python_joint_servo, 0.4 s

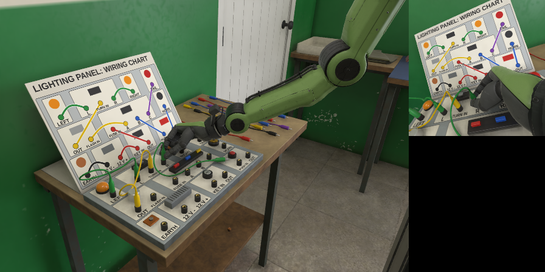R joints 11 5 51 0 70, 593 -187 873, 61 51 -60, 65 -76 1, 0, tips 16 37 125, 18 58 126, 7 45 63, -10 43 56. Torso joints 922. Camera 429 564 1332, 7 -88 -47, -100 -8 1
arm.servo_j([0.190, 0.080, 0.887, -0.005, 1.228])
arm.gripper.move(0.000)
arm.move_thumb(0.016, 0.037, 0.125)
arm.move_index(0.018, 0.058, 0.126)
arm.move_middle(0.007, 0.045, 0.063)
arm.move_ring(-0.010, 0.043, 0.056)
torso.move(0.922)

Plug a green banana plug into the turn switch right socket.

arm.servo_j([0.184, 0.081, 0.893, -0.008, 1.228])
arm.gripper.move(0.003)
arm.move_thumb(0.017, 0.034, 0.125)
arm.move_index(0.018, 0.061, 0.127)
arm.move_ring(-0.010, 0.042, 0.057)
